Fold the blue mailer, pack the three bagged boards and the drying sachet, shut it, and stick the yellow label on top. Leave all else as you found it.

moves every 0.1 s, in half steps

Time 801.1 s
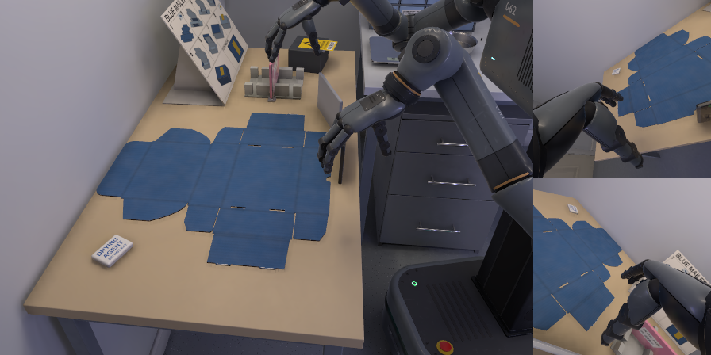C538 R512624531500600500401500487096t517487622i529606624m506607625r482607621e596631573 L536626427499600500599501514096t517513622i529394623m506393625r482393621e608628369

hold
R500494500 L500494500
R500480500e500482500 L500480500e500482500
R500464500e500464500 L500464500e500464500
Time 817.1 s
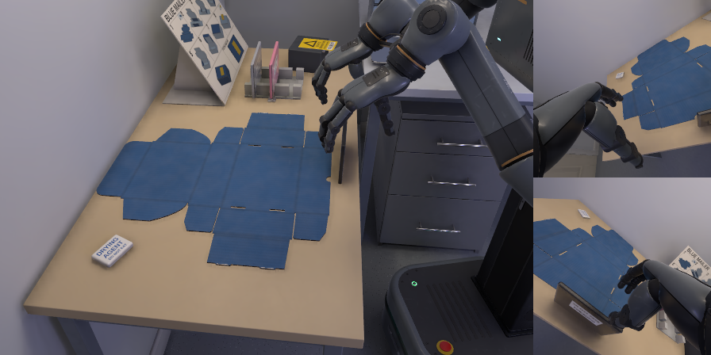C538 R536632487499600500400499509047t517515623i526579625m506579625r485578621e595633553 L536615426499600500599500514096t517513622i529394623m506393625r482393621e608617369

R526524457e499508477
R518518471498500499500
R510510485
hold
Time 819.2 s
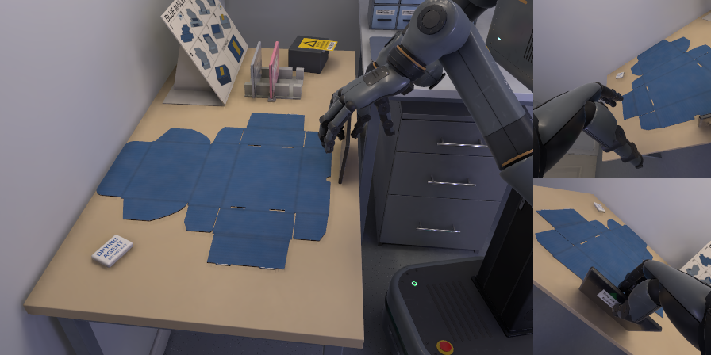C538 R541651479500600500400500505012t517529623i524558625m506558625r486558621e602636554 L536615427499600500599501514096t517513622i529394623m506393625r482393621e608616369

Rt500505500i499494500m500495500r500495500
R500498500t500505500i499494500m500495500r500495500
R500492500t501506498i500496498m500499499r500495500
R500484500t502514496i499493496m500498498
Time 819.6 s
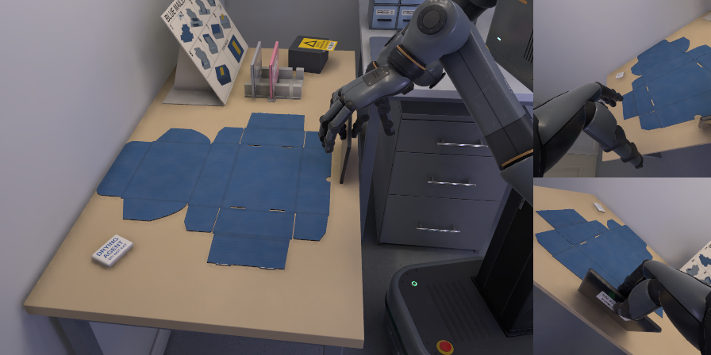C538 R541650479500600500400500504006t517531624i524554626m506553625r487552621e602636554 L536615427499600500599501514096t517513622i529394623m506393625r482393621e608616369

R500468500t503521492i499490494m500496496r500497498e482494497
R500456500t502520493i499489495m500495497r500496498
R500458500t502520493i499487495m500494498
R500464500r500498499
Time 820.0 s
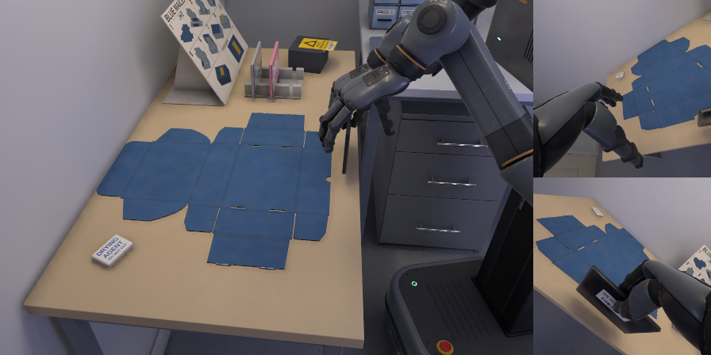C538 R541642479500600499400500505004t517534623i524555625m506553624r487551621e598635553 L536615427499600500599501514096t517513622i529394623m506393625r482393621e608616369

R500478500r500497499
R500492500500498500500
hold
hold
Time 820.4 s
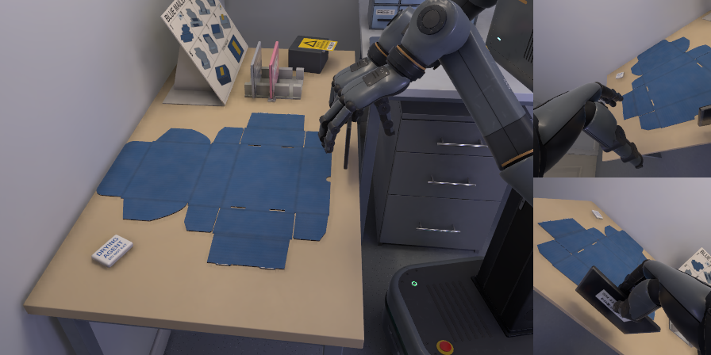C538 R541639479500600500400500504004t517534623i524555625m506553624r487551621e597634552 L536615427499600500599500514096t517513622i529394623m506393625r482393621e608616369

R493498520
R484494540
R475492563502498501500
R466490582503498500500
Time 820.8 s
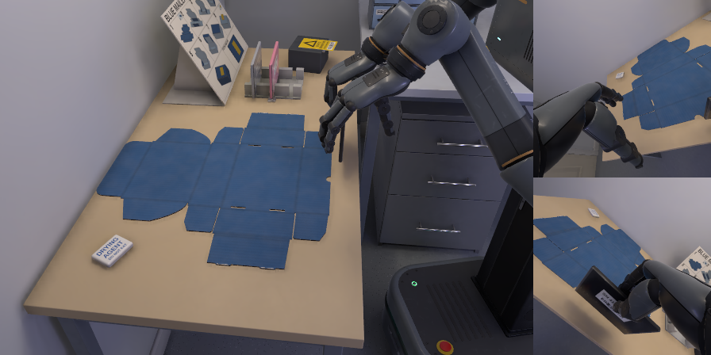C538 R537638487500600500400500503004t517534623i524555625m506553624r487551621e600633557 L536615426499600500599500514096t517513622i529394623m506393625r482393621e608616369

R464486592503498500500
R464486592e528478554
R462490591502498501500
R462492591
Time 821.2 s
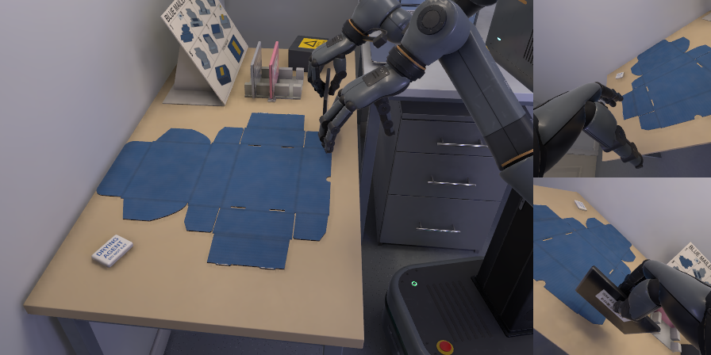C538 R529636507500600501400500502004t517534623i524555625m506553624r487551621e606629569 L536615427499600500599500514096t517513622i529394623m506393625r482393621e608617369

R464496592502498501500
R465500593
R465500593
R462500594
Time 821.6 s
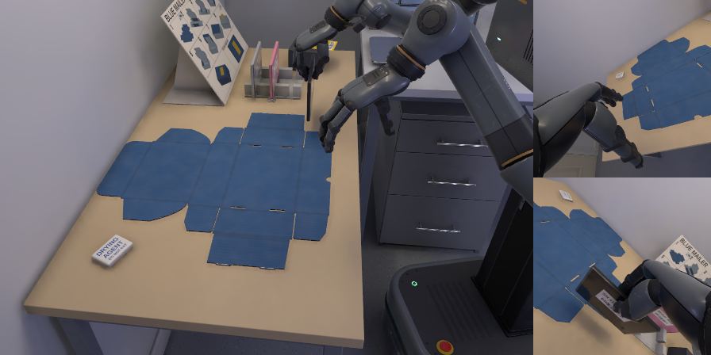C538 R521636528500600501400500501004t517534623i524555625m506553624r487551621e612625575 L536615427499600500599501514096t517513622i529394623m506393625r482393621e608617369

R464502592
R465502593502498501500
R471500595
R480500596
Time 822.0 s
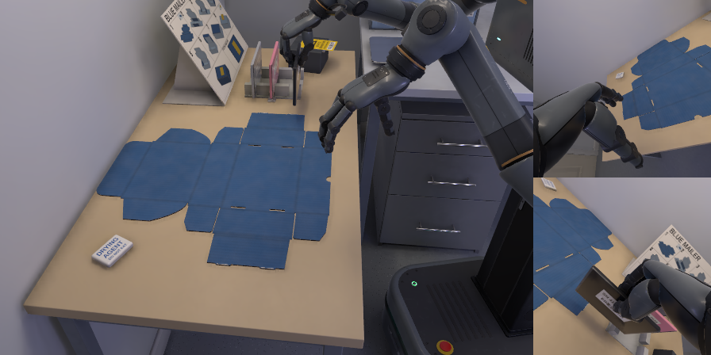C538 R514636545500600502400500499004t517534623i524555625m506553624r487551621e616622580 L536615427499600500599500514096t517513622i529394623m506393625r482393621e608617369

R490502596
R496504591
R502504583
R506504571
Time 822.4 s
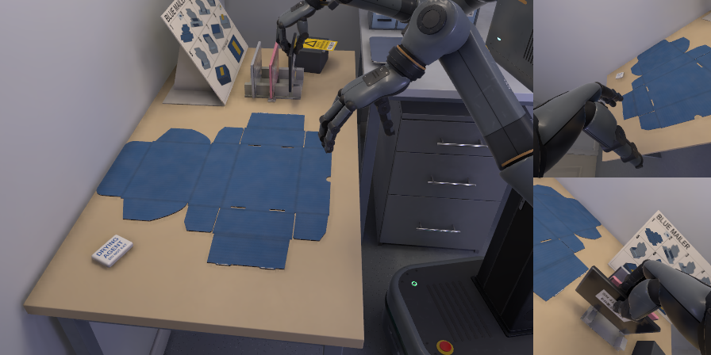C538 R512637568499600501400499499004t517534623i524555625m506553624r487551621e620619583 L536615427499600500599501514096t517513622i529394623m506393625r482393621e608617369

R506502553
R504502535
R503500517
hold
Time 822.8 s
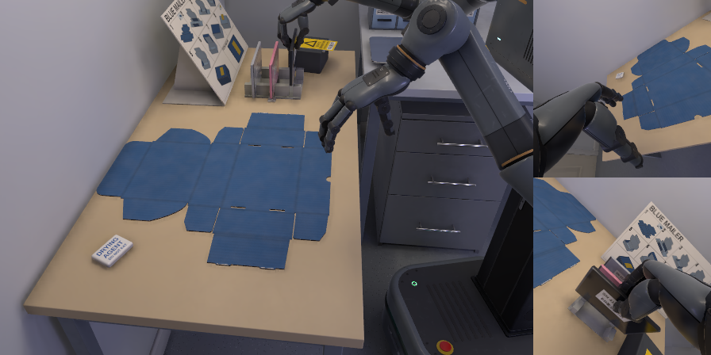C538 R513637576499600502400499500004t517534623i524555625m506553624r487551621e622618584 L536615427499600500599501514096t517513622i529394623m506393625r482393621e608617369

hold
hold
hold
R500500500
R500504500
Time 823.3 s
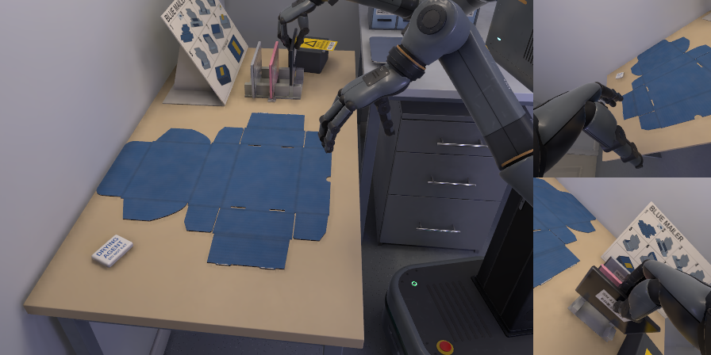C538 R513637576499600502400499500004t517534623i524555625m506553624r487551621e622618584 L536615427499600500599501514096t517513622i529394623m506393625r482393621e608617369

R500506500
R500510500
R500510500
R500510500
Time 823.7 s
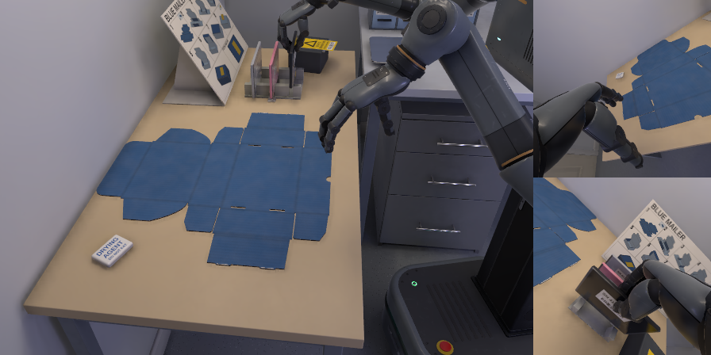C538 R513639576499600502400499500004t517534623i524555625m506553624r487551621e623619583 L536615427499600500599501514096t517513622i529394623m506393625r482393621e608617369

R500510500
R500512500
R502512501
R502510501
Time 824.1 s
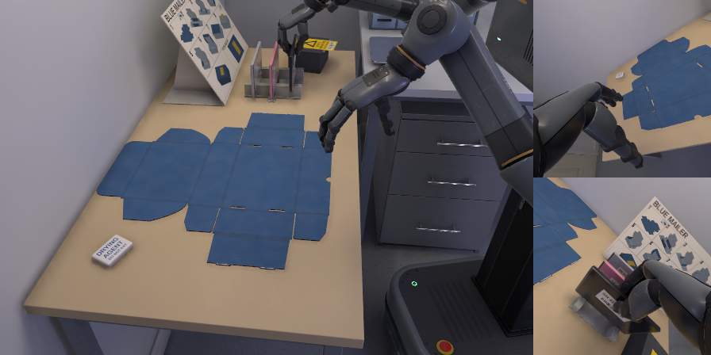C538 R513642577499600502400499500004t517534623i524555625m506553624r487551621e624620583 L536615427499600500599500514096t517513622i529394623m506393625r482393621e608617369

R500510500
R501510498
R501510498
R500510500t501519493m500496498r500496498
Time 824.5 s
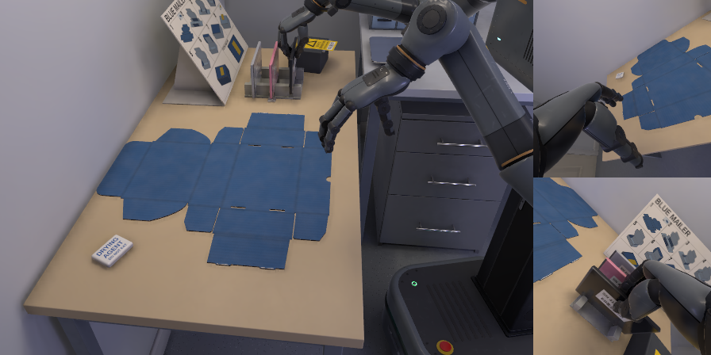C538 R513645577499600502400499500004t517534623i524555625m506553624r487550621e624620582 L536615427499600500599500514096t517513622i529394623m506393625r482393621e608617369

R500510500
R500510500
R500512500
R500512500
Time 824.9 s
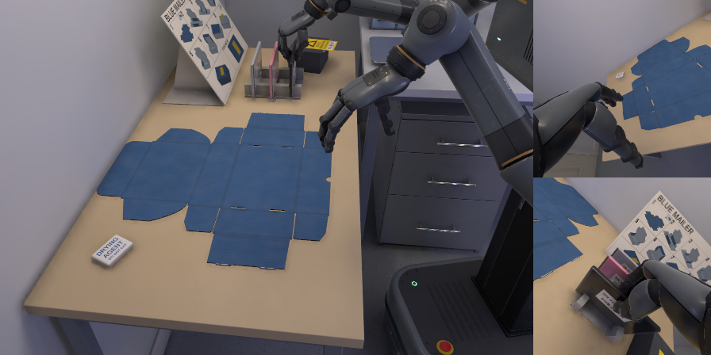C538 R513647577499600502400499500004t517534623i524555625m506553624r487550621e625621582 L536615427499600500599501514096t517513622i529394623m506393625r482393621e608617369

R500510500
R500510500
R500510500
R500508500
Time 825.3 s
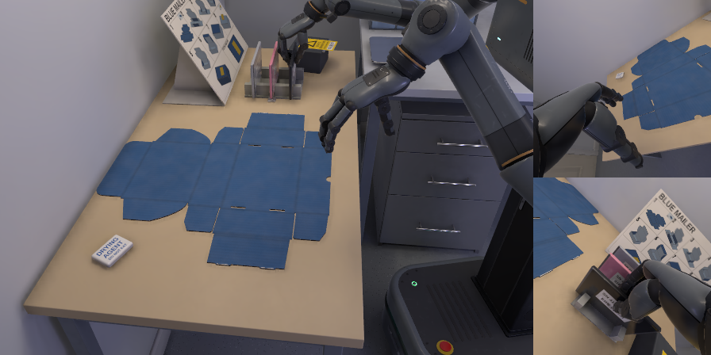C538 R513649577499600502400499500003t517534623i524555625m506553624r487550621e625622581 L536615427499600500599501514096t517513622i529394623m506393625r482393621e608616369

R500500500
hold
R500500500
hold
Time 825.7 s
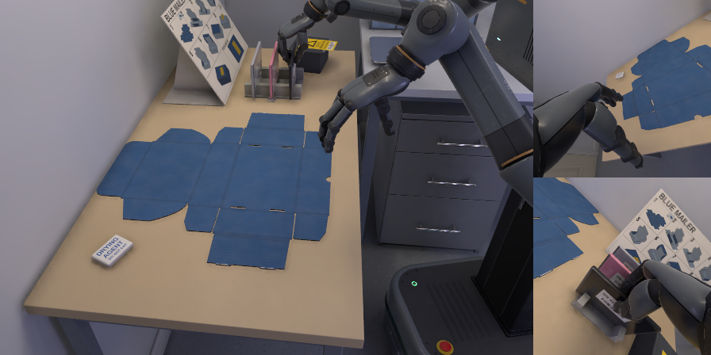C538 R513649577499600502400499500004t517534623i524555625m506553624r487550621e625622581 L536615427499600500599500514096t517513622i529394623m506393625r482393621e608617369

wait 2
Rt501515495i499490496m500497498r500498499
Rt500505499i500497499m500499500r500499500
Rt500499500i500501500m500501500r500501500
Rt500499500i500501500m500501500r500501500
Rt500499500i500502500m500502500r500502500
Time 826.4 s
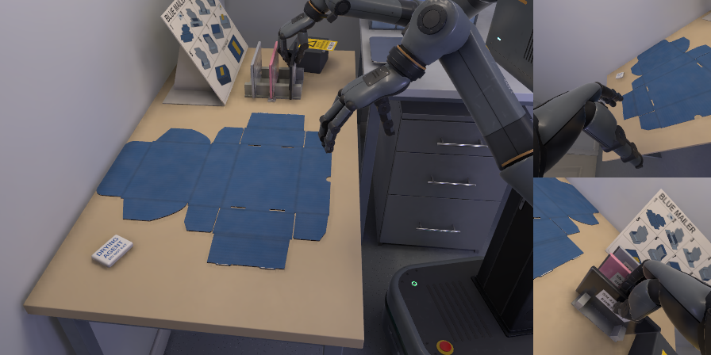C538 R513649577499600502400499500007t517532623i524556625m506554625r487551621e625622581 L536615427499600500599501514096t517513622i529394623m506393625r482393621e608617369

Rt500498500i500502500m500503500r500503500
Rt500495500i501507500m500507500r499507500
Rt500489500i501512500m500512500r499513500
Rt500486500i502516500m500516500r499516500
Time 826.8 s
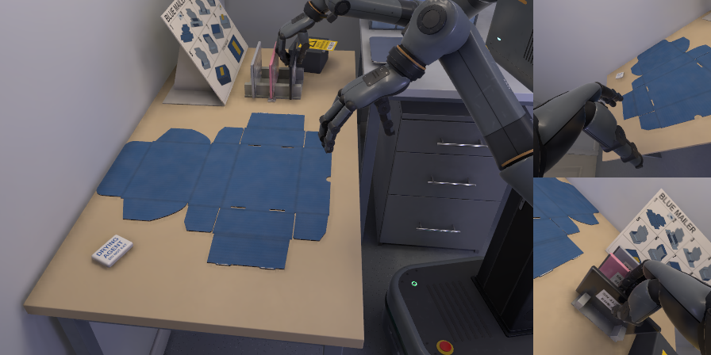C538 R513649577499600502400499500024t517524624i525566625m506564624r486562621e625622581 L536615427499600500599501514096t517513622i529394623m506393625r482393621e608617369

Rt500484500i502517500m500517500r498517500
Rt500483500i502517500m500518500r498518500
Rt500483500i502517500m500518500r498520500
Rt500489500m500513500
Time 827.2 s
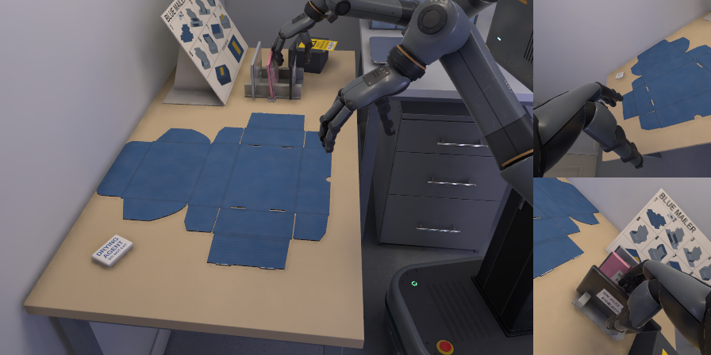C538 R513649577500600502400500500060t517506624i527585625m506580625r484582621e625622581 L536615427499600500599501514096t517513622i529394623m506393625r482393621e608617369

Rt500496500m500514500r499509500
Rm500513500r500505500
Rm500513499r500505500
Rm500513499
